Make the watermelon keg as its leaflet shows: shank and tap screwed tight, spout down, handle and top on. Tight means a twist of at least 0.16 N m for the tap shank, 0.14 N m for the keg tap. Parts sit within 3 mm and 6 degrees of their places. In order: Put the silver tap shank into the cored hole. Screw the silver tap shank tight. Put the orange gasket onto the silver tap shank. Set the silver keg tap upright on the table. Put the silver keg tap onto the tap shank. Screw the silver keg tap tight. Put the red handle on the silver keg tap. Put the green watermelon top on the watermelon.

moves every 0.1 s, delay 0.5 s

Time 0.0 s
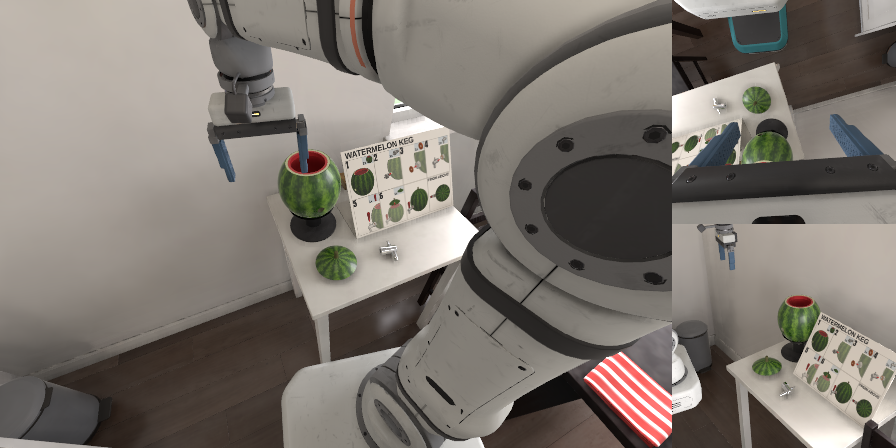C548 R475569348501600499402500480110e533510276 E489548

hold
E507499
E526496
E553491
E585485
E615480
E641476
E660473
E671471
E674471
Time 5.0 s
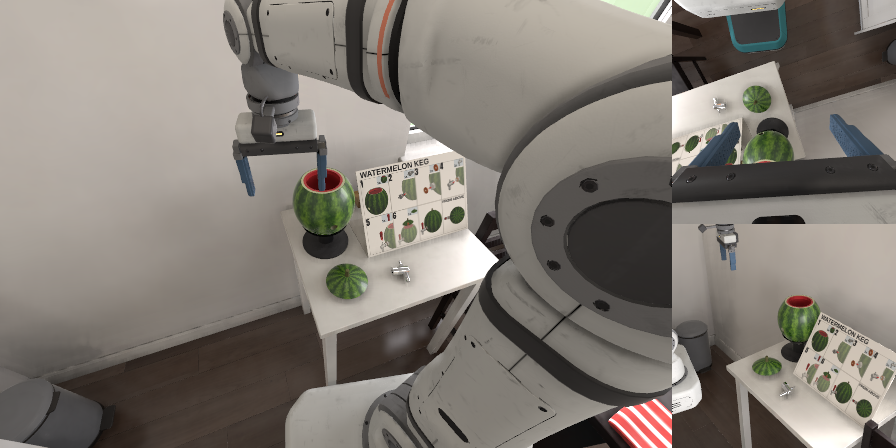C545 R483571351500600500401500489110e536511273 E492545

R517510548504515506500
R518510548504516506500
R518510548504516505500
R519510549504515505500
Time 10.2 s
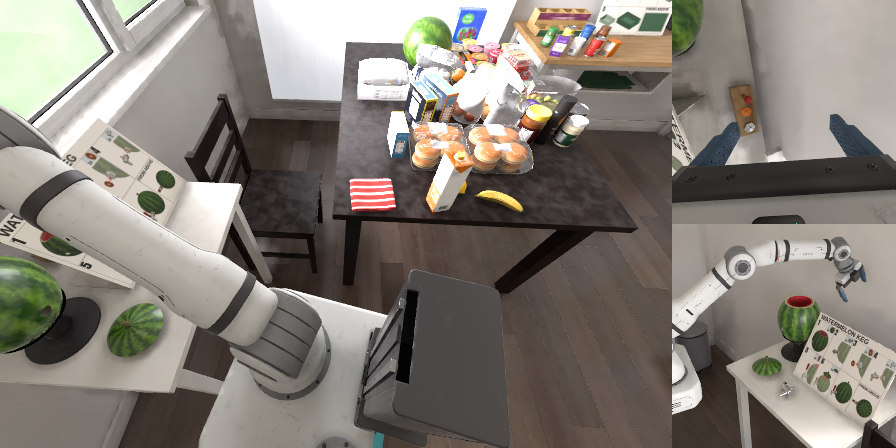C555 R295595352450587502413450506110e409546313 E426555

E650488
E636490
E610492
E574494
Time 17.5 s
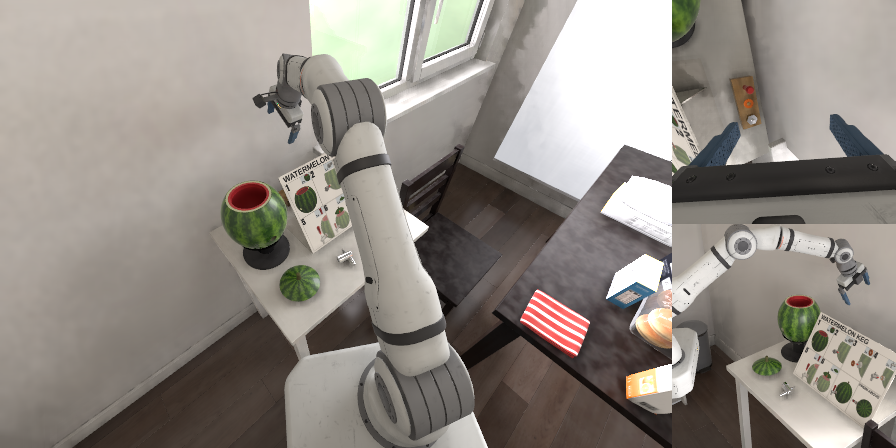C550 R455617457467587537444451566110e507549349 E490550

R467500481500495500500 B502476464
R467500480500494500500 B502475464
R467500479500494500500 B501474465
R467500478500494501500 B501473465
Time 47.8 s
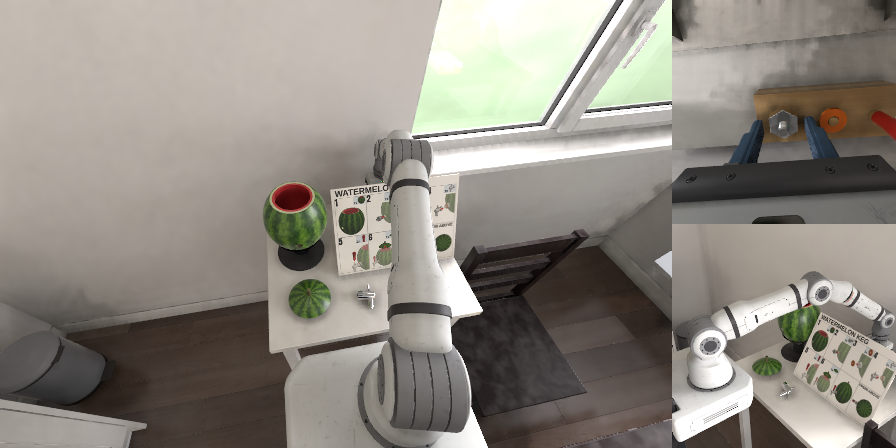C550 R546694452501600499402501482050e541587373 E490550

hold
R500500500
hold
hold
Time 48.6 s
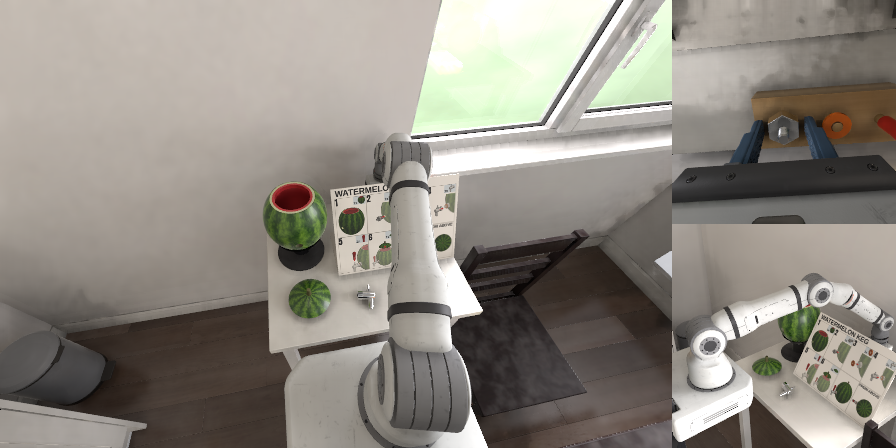C550 R546696452501600500402501482049e541588373 E490550

R500500500500500500461
hold
hold
hold
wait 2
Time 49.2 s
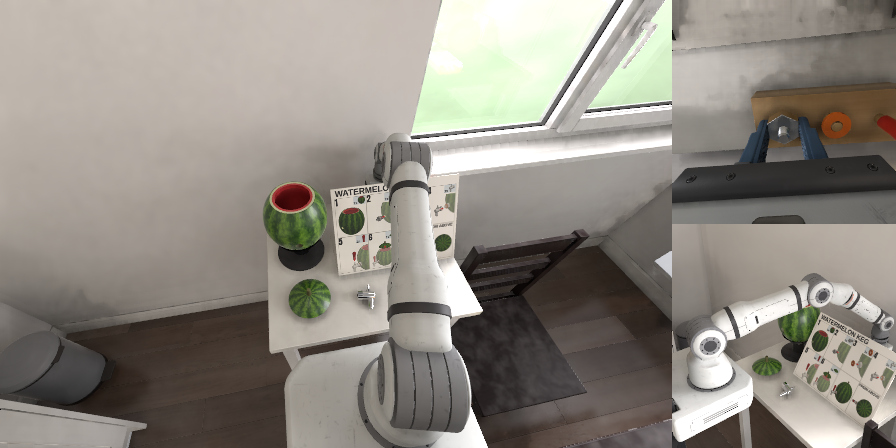C550 R546696452501600500402500482033e541588373 E490550

R500498500
R500495500
R500493500
R500492500
R500493500
R500493500
R500493500
R500493500
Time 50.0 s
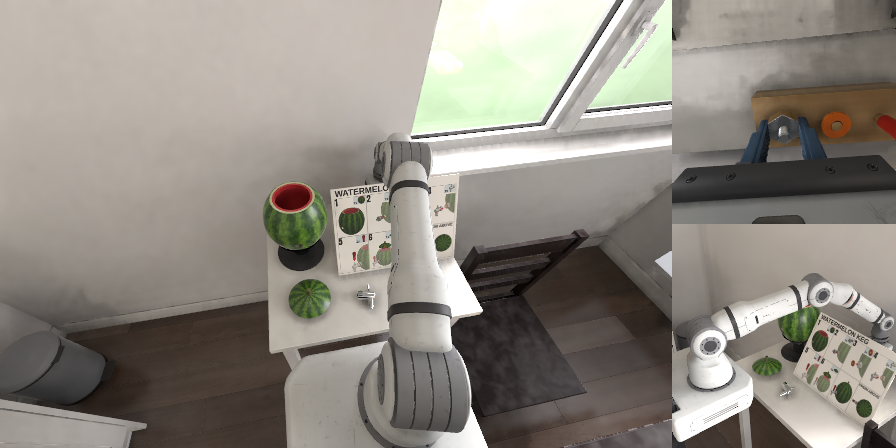C550 R546695452501600500402500482033e541588373 E490550

R500493500
R500493500
R500493499
R500494499
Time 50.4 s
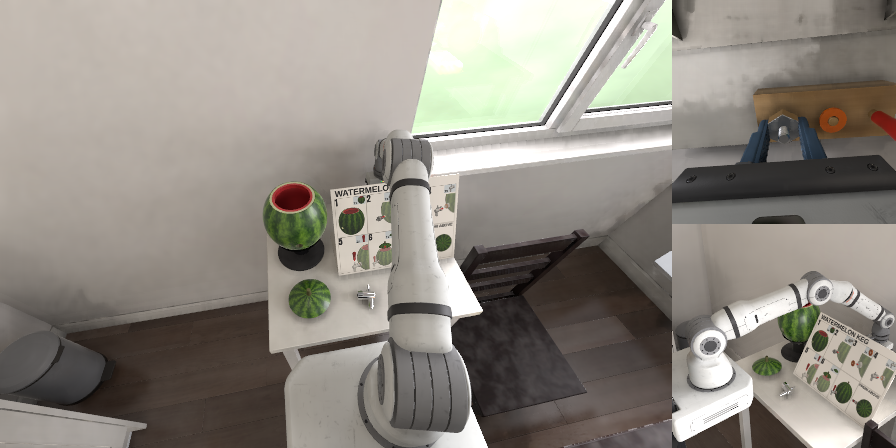C550 R546693452501600500402500482033e541586372 E490550

R500494499
R499493500
R499493500
R499493500
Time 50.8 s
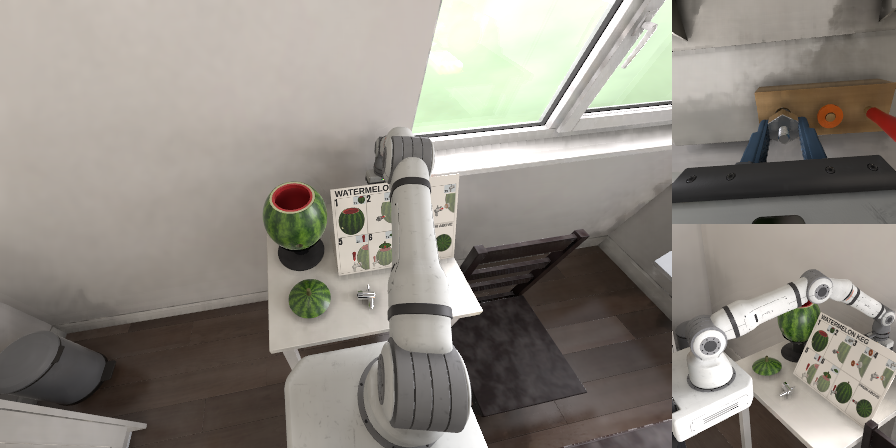C550 R546690453501600500402500482033e541584372 E490550

R500493499
R500492499
R500492500
R500493500
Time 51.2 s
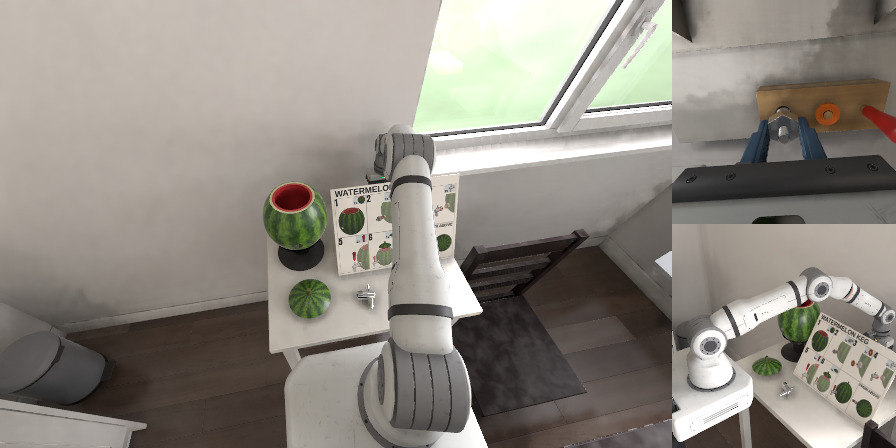C550 R545687452501600500402500482033e540582371 E490550

R500494500
R500493500
R500493500
R500494500
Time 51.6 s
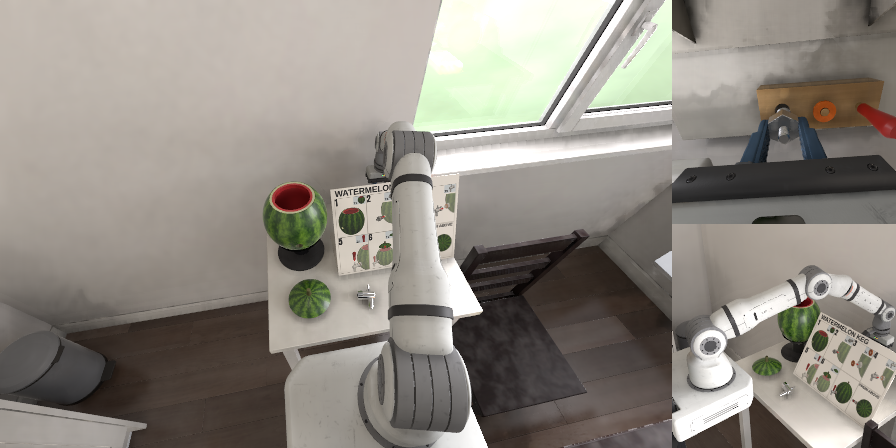C550 R545685452501600500402501482033e540580371 E490550

hold
hold
hold
R500491499
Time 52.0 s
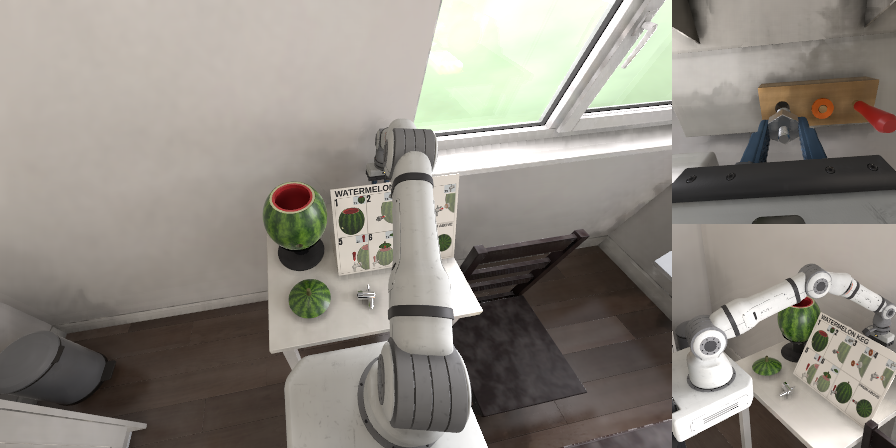C550 R545683452501600500402500482033e540579370 E490550

R500481499
R500467499
R500460499
R500455499
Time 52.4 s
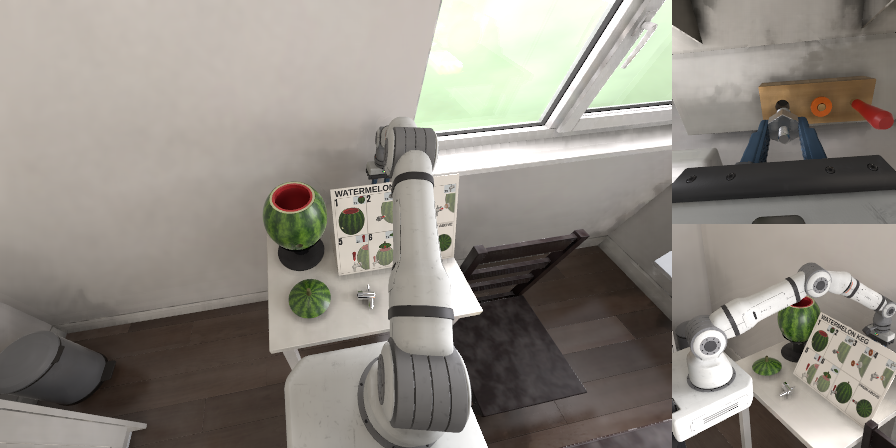C550 R545681452501600500402500482033e540578370 E490550

R501455499
R501454499
R502454499
R501455498
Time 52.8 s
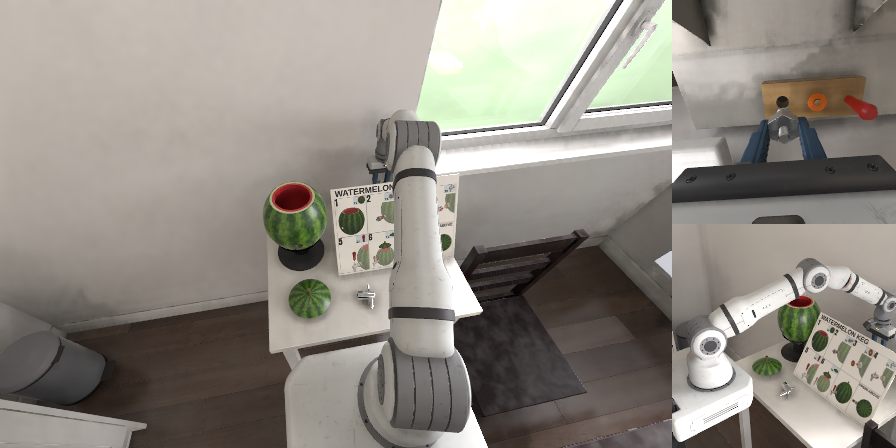C550 R545670452501600500402501482033e540572367 E490550

R500457497
R498457497
R497457497
R497460498
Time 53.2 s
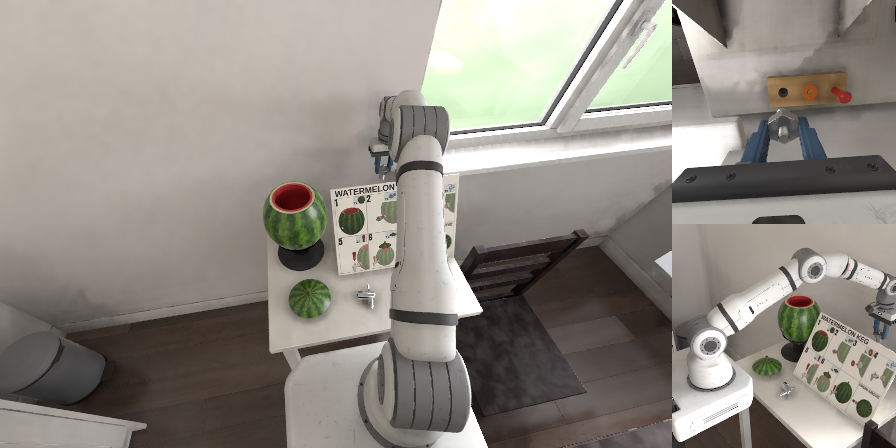C550 R546652452501600500402501482033e540563363 E490550

R498466498
R498474498
R499481498
R499489499
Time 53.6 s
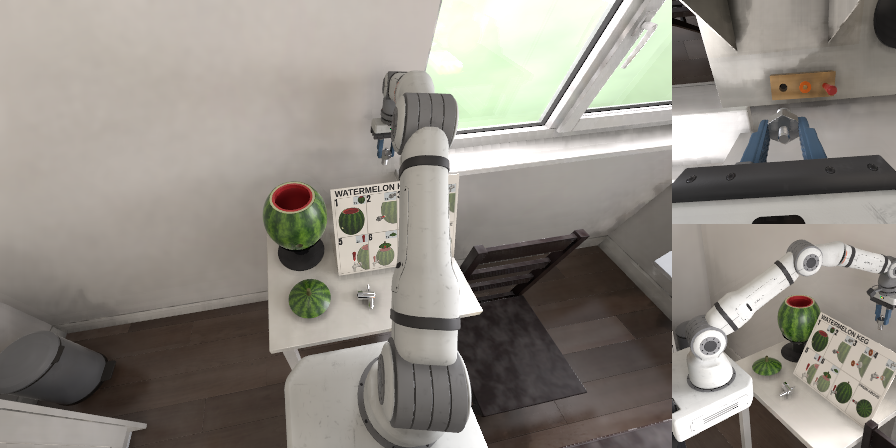C550 R545635451501600500402501482033e540556359 E490550

hold
hold
hold
hold
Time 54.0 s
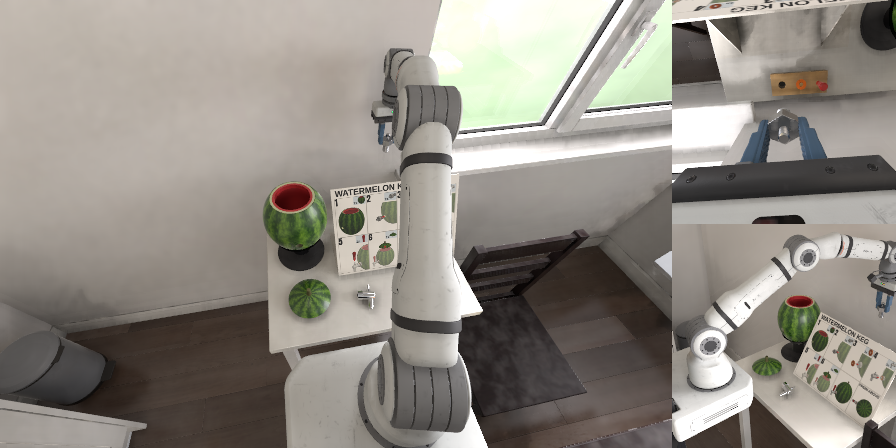C550 R544623450501600500402501482033e539553357 E490550

B497500500
B488500500
B475500500
B462500500
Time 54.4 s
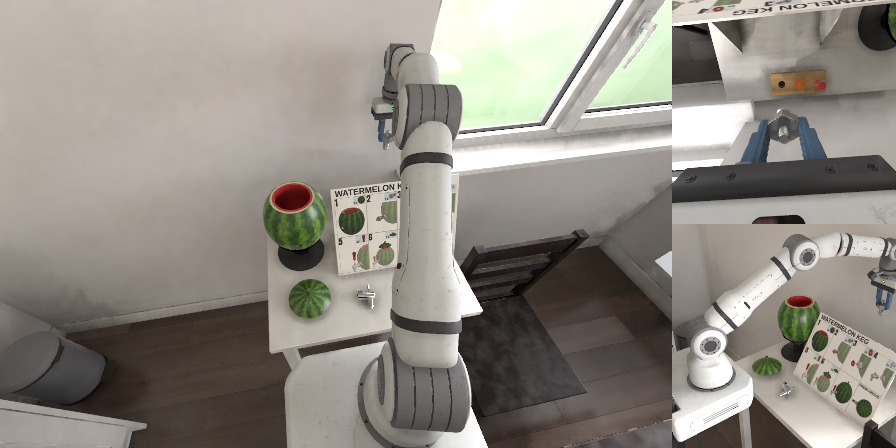C550 R544623450501600500402500482033e539553357 E490550

B452500500
B446500499
B444500499
B447500499
B453500499
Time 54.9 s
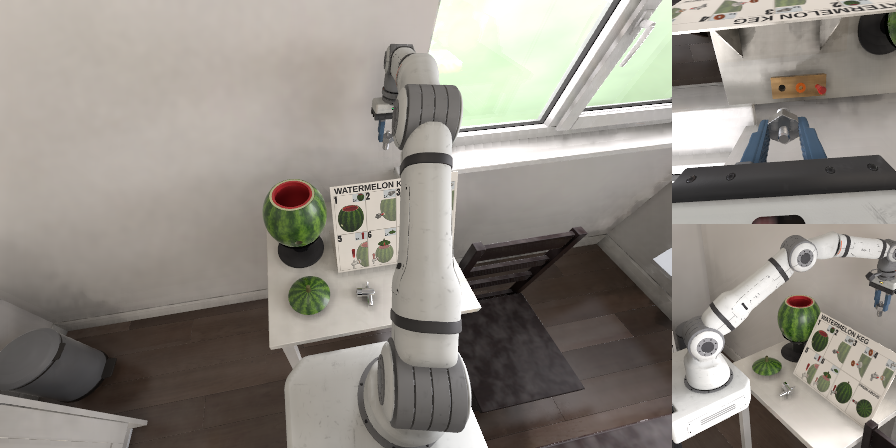C550 R544623450501600499402500482033e539553356 E490550

B463500499
B476500499
B489500499
hold
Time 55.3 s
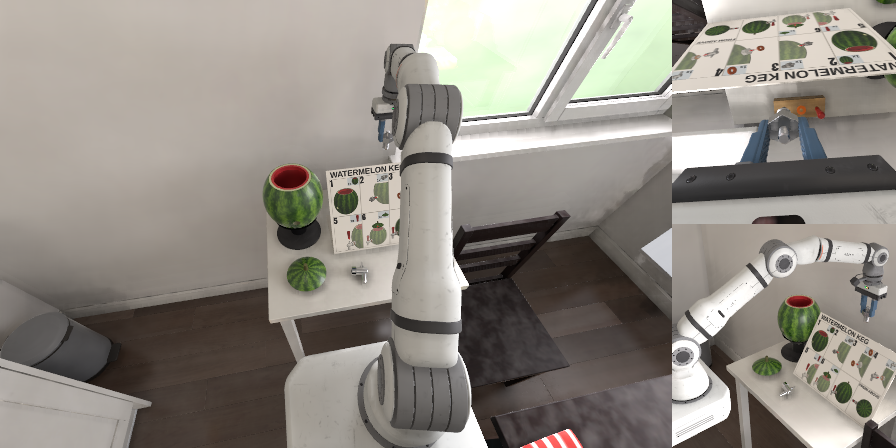C550 R544623450501600500402500482033e539553357 E490550

hold
hold
hold
hold
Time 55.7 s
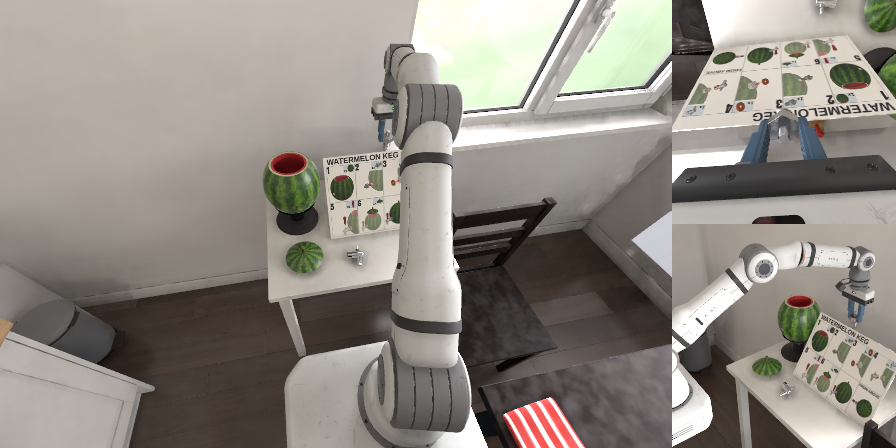C550 R544622450500600500402500482033e539553358 E490550

R499496492 B500500500
R499491481501499500500
R497486466503499500500
R495485457504499500500
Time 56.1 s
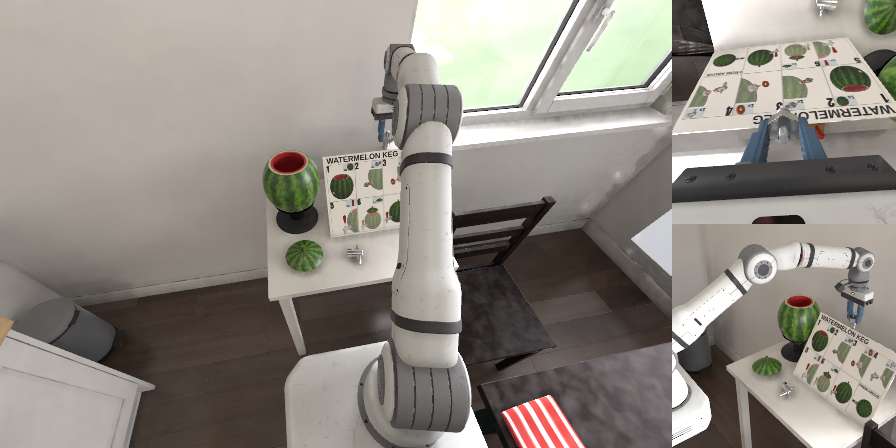C550 R544622450501600500402500482033e539553358 E490550

R495488452505499500500
R496493451506498499500
R496502451508498499500
R494511453509498499500
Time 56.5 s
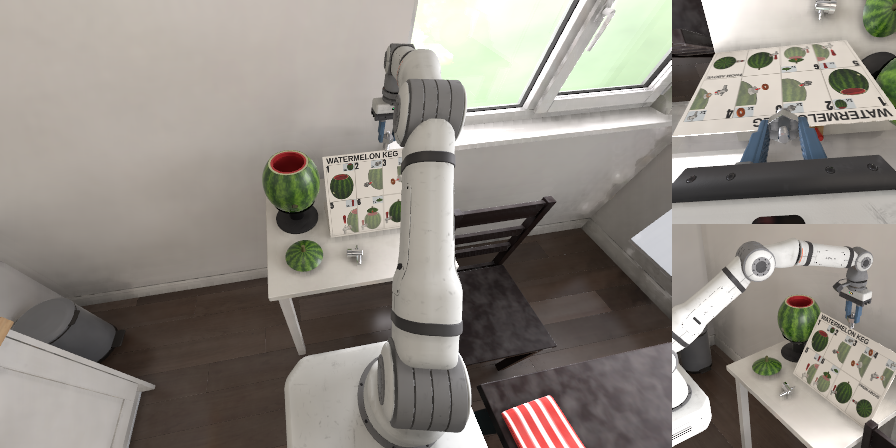C550 R544621445501600501402501481033e539544350 E490550

R493521457509498500500
R494529463510498500500
R494537472510497499500
R491541479510497499500
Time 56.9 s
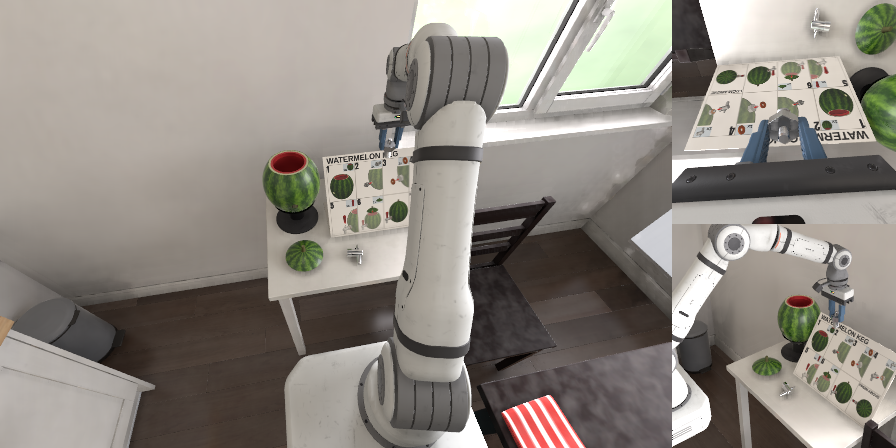C550 R542617427501600509402503480033e537526330 E490550

R485542484512496499500
R479540486514495500500
R474534489516493500500
R473528492517493500500
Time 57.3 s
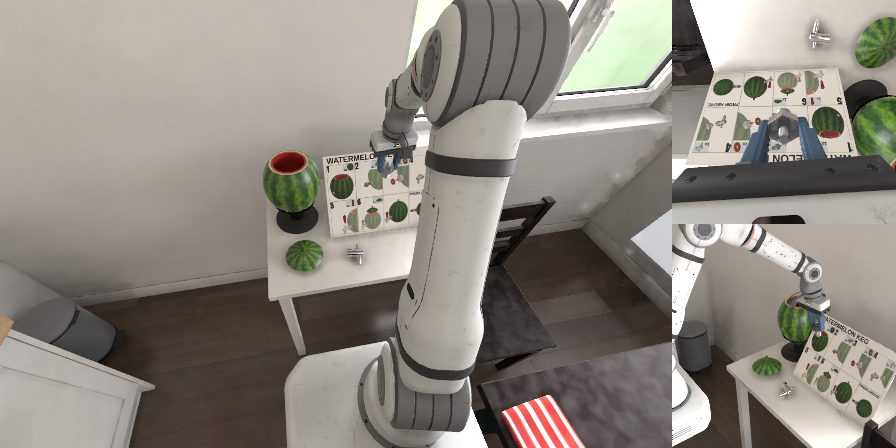C550 R540627410501597523403507478033e536519317 E490550

R471521494517493501500
R470514495517493501500
R468507496517492502500
R468503497517492502500
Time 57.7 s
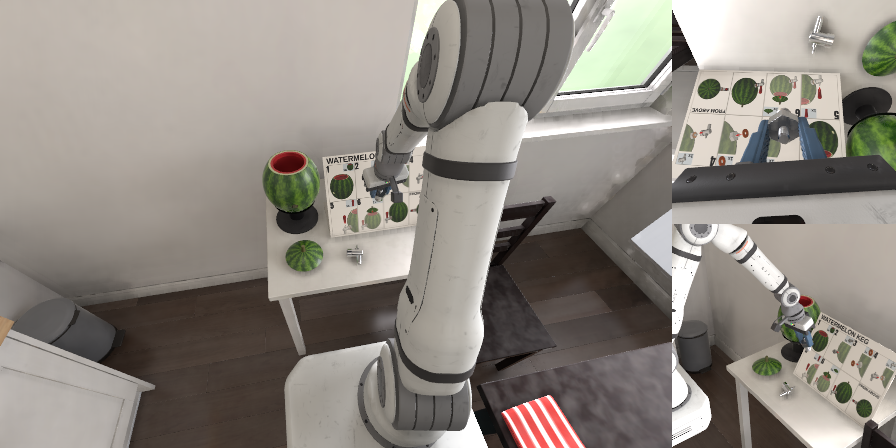C550 R533643404500592540404512473033e534520319 E490550

R468499499517492502500
R469496500516493502500
R469491501516493503500
R468488502517492504500
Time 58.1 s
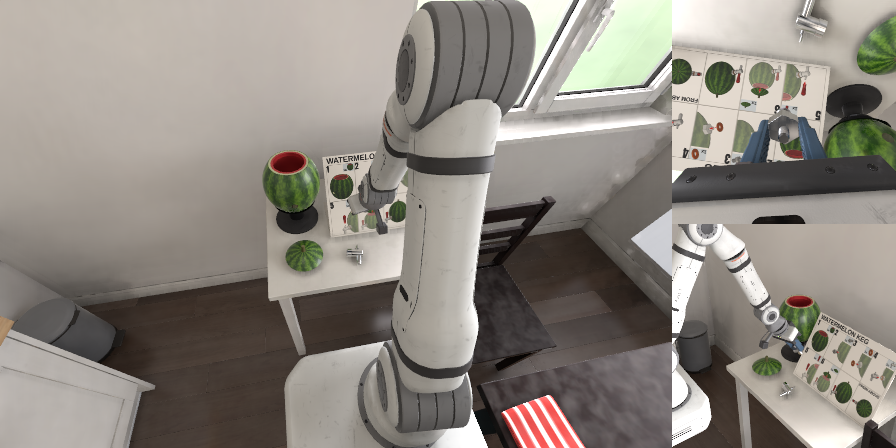C550 R523651402495582558407517468033e530521322 E490550

R466486503517492504500
R464487504517493504500
R462491502517495504500
R462499498518497505500
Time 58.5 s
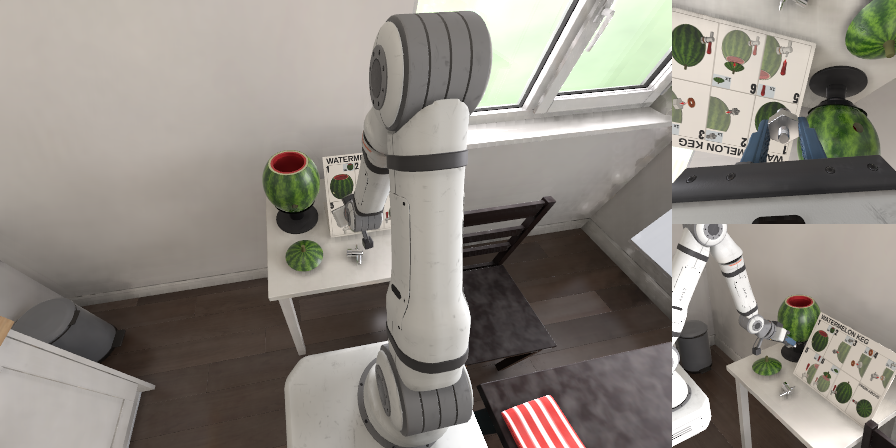C550 R511651401487566574410523463033e525525327 E490550

R464510493518500503500
R467521488518502501500
R472529482517504497500
R478532478516505495500
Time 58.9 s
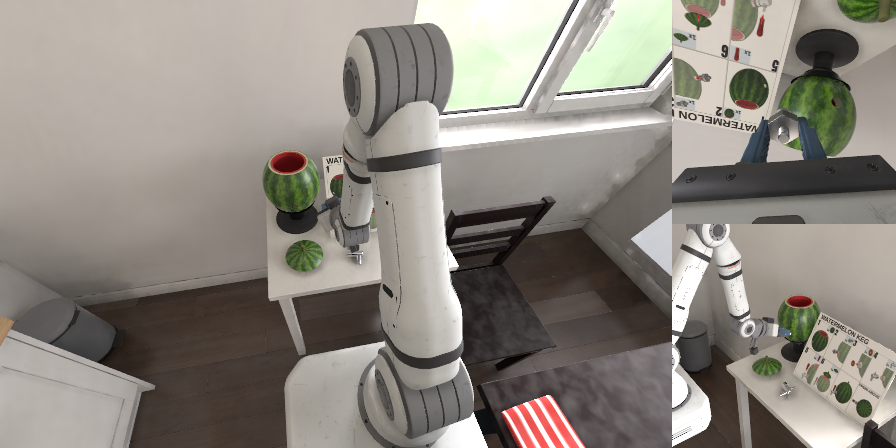C550 R495645402474544586413528460033e515530332 E490550

R484529478515505494500
R489524480513504494500
R492517484510503495500
R495511487507502496500
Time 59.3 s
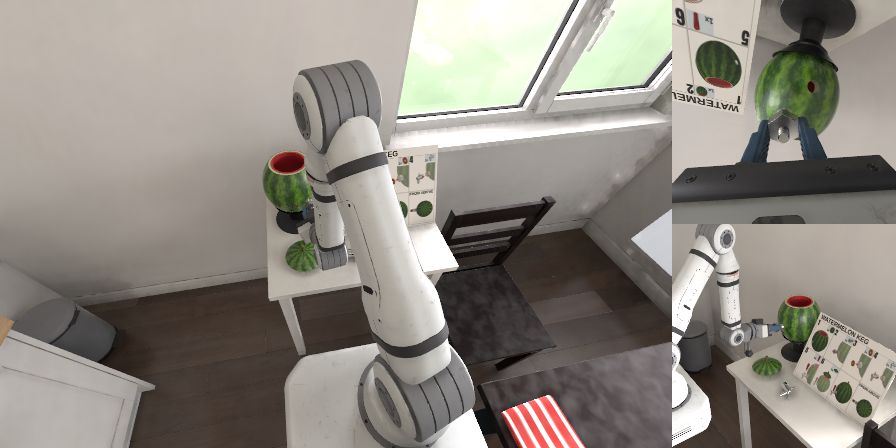C550 R481650399474521594412534468033e494548343 E490550

R497505492
R499502497
hold
hold
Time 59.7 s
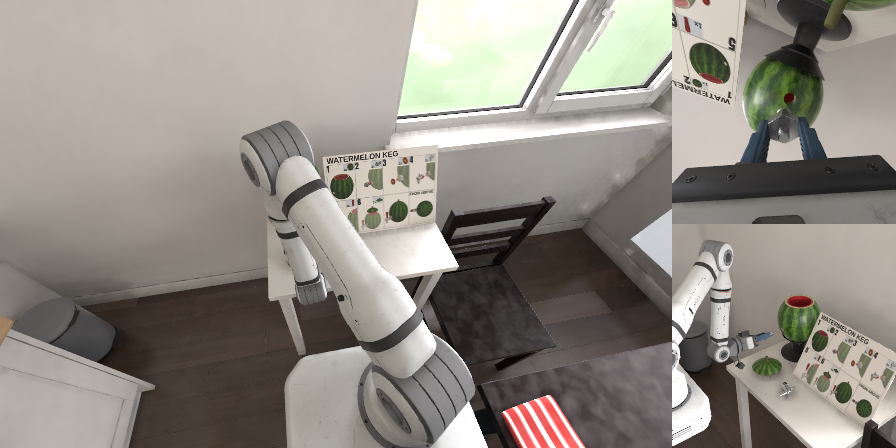C550 R475660391480506598413545480033e478565345 E490550

hold
R500499500501500496500
R500499501502500492500
R500499501503500486500
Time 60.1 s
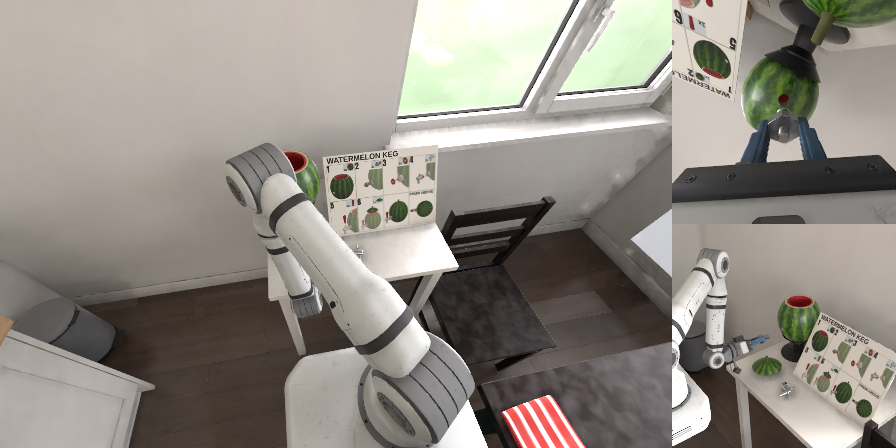C550 R474664388482500598415549484033e472573343 E490550

R500500502503500483500
R500500502504500481500
R500500502504500480500
R500500502504500480500
R500499502504500480500
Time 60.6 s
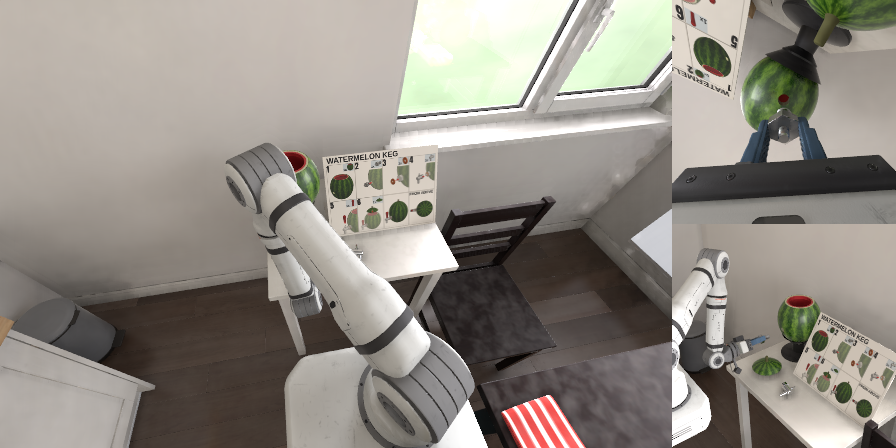C550 R474663388482500598417554485033e472573344 E490550

R500499502504500480500
R500500502503500480500
R500500502503500481500
R500500502504500481500
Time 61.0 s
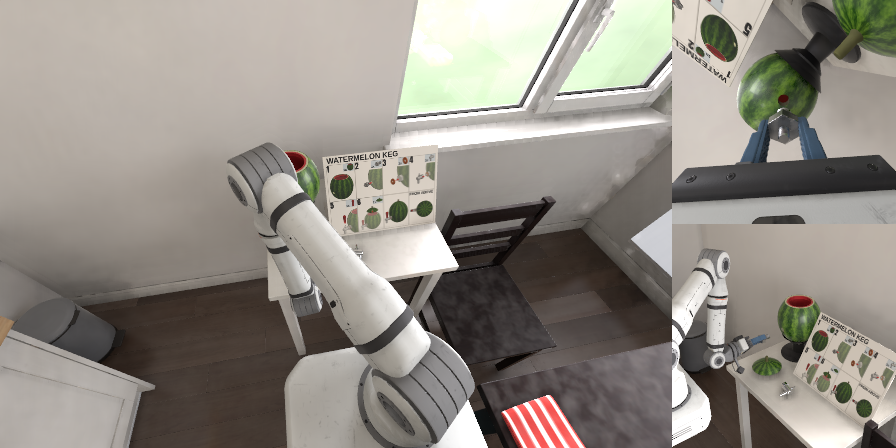C550 R474664389482500598437576488033e473573344 E490550

R500499502504500481500
R499500502504500480500
R499499502504500480500
R500500502504500480500
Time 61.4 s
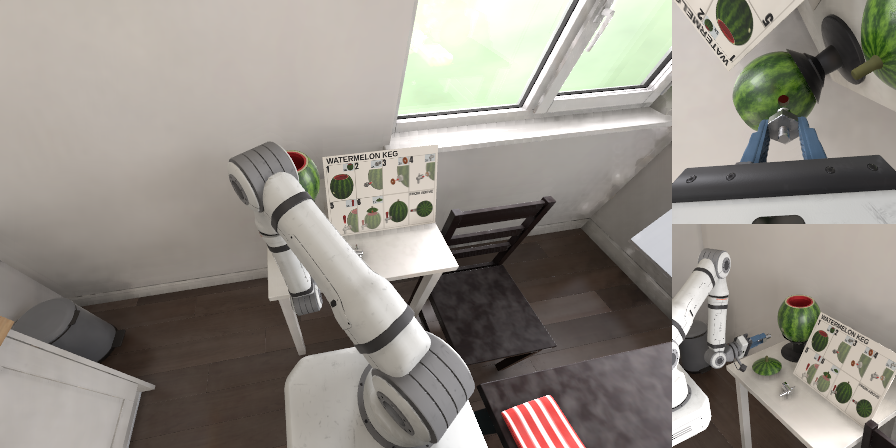C550 R473664389482500598457590492033e473572344 E490550

R500500502504500481500
R500500502504500481500
R499499502504500481500
R499499502503500480500
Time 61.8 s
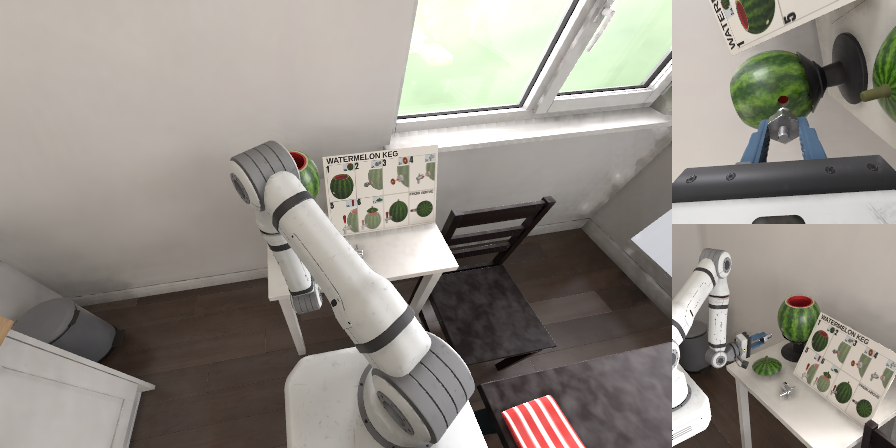C550 R473664390482500598487599498033e473572345 E490550

R500500502503500480500
R500500502504500480500
R500500502504500481500
R499499502504500481500
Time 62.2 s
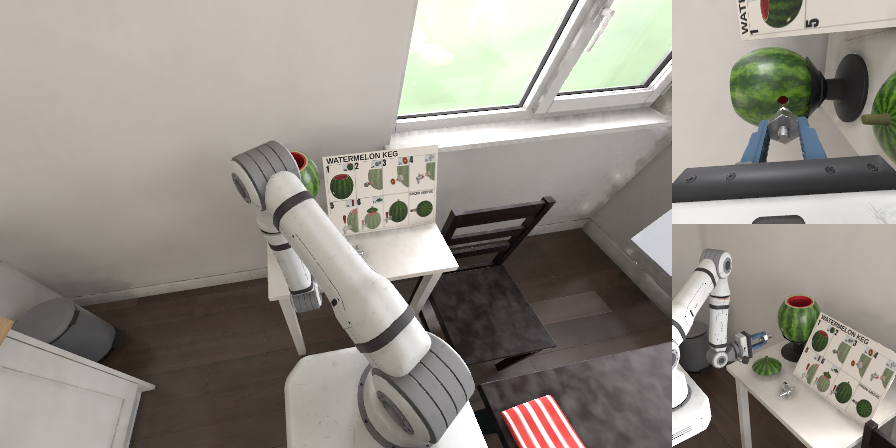C550 R473664391482499598510599503033e474573345 E490550

R499499502504500480500
R500499502504500480500
R500500501503500482500
R500500501503500485500
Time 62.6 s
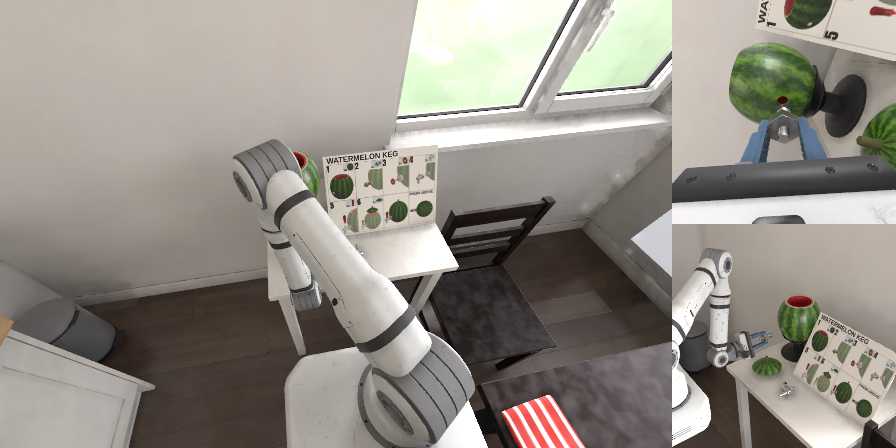C550 R473664392481499598541591508033e474572346 E490550

R500500500502500489500
R500500500502500492500
R500499500
hold
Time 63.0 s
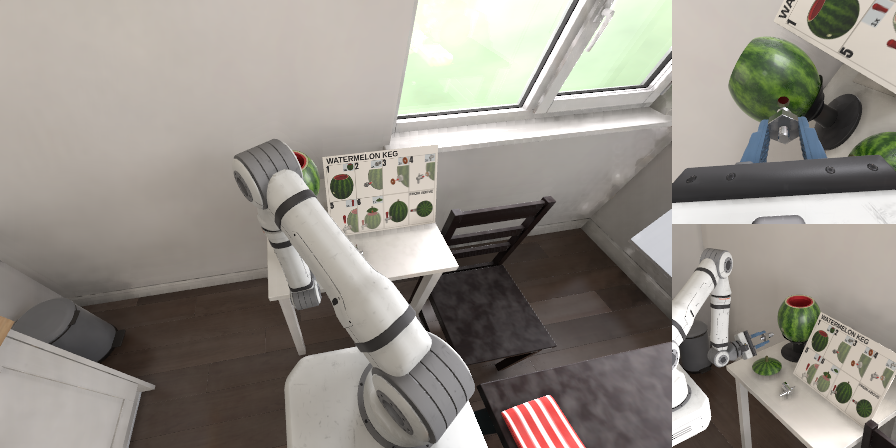C550 R472664393481499598561578512033e475572346 E490550

R500499500500500500500
hold
hold
R500500504500500496500
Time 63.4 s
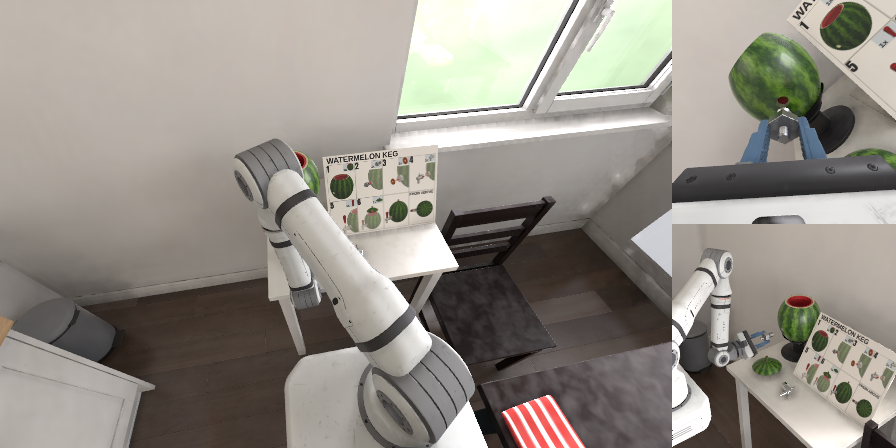C550 R472664393481499598574565515033e475572346 E490550

R499500509501501492500
R497499514502501488500
R496499517503501485500
R496498519503500484500
R496499519503500484500
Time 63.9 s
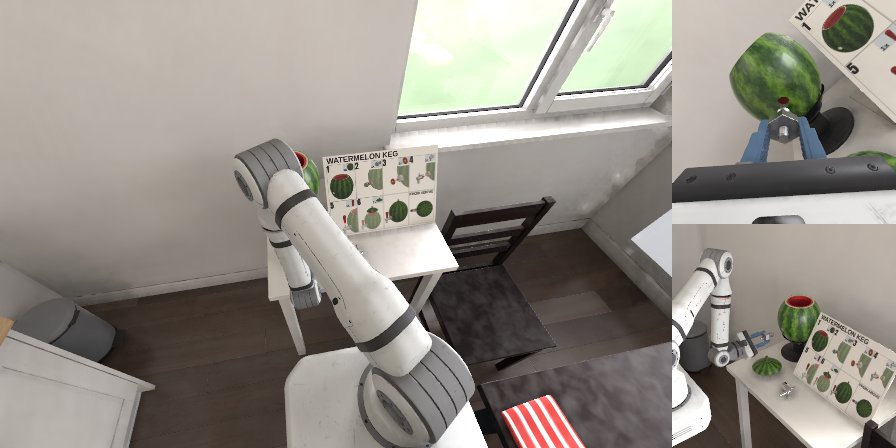C550 R472664393481499598575565515033e475572346 E490550

R497499514502501487500
R498499509502501491500
R499499504
hold
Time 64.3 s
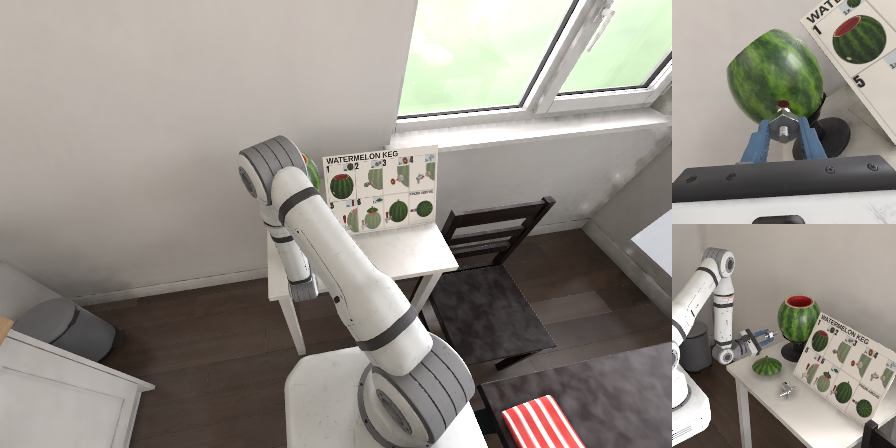C550 R471664400482499598587547516033e478571347 E490550

hold
hold
hold
R500500501
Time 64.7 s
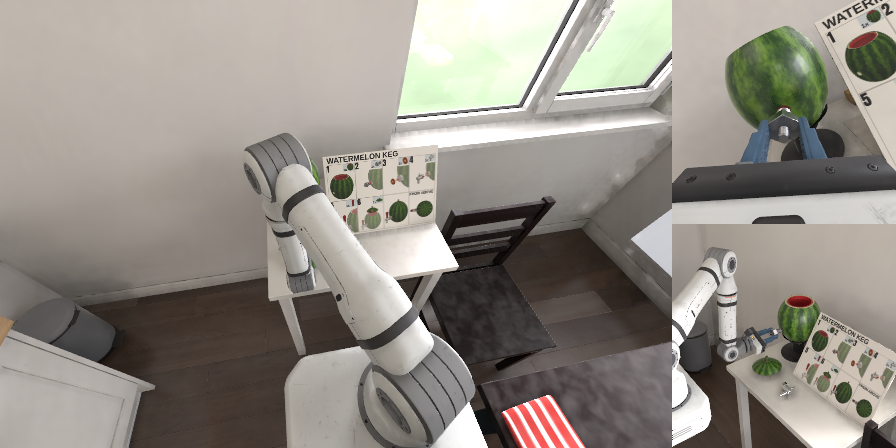C550 R470663405483499599592535516033e479570348 E490550

R500499502
R500499503
R499499503
R499500503
R499500502
R500500502
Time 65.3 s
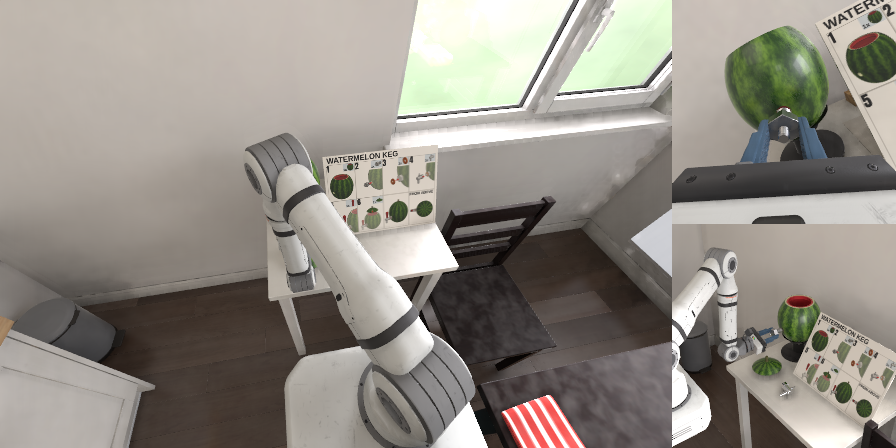C550 R470664405483499599592535516033e479571348 E490550

R500500502
R500500503
R499500503
R499499503
